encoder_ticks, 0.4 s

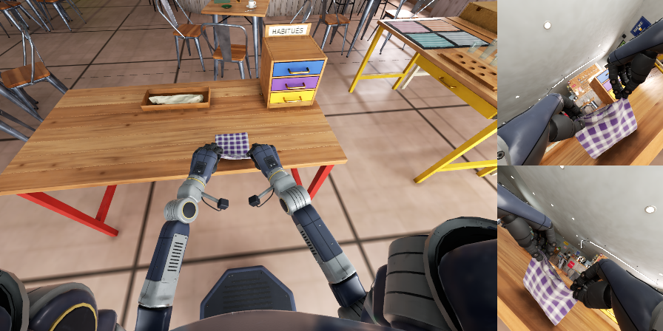R joints -56 -10 37 105 4 -11 2, 521 -61 138, 70 26 -66, 62 23 75, 0, tips 16 44 125, 27 52 126, 5 52 126, -12 44 120, -28 49 109. L joints 2 -8 -15 105 32 -14 -34, 520 61 139, 71 -25 -66, -62 22 -75, 0, tips 16 -54 122, 21 -68 125, 4 -68 125, -12 -63 121, -28 -65 110. Torso joints 589. Base. Head -6 54. Camera 104 -7 660, 58 -6 -81, -10 -100 0
1410,1934,2465,3238,2092,1925,2072,0,16,44,125,27,52,126,5,52,126,-12,44,120,-28,49,109,2073,1954,1883,3242,2416,1891,1657,0,16,-54,122,21,-68,125,4,-68,125,-12,-63,121,-28,-65,110,589,0,0,2048,1984,2667

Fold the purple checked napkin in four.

1382,1975,2521,3336,2143,1783,2008,0,18,73,111,20,36,118,5,42,121,-12,44,120,-28,50,109,2139,1988,1809,3342,2223,1764,1861,0,16,-61,119,21,-63,124,4,-65,124,-13,-63,121,-28,-65,110,589,0,0,2048,1985,2667
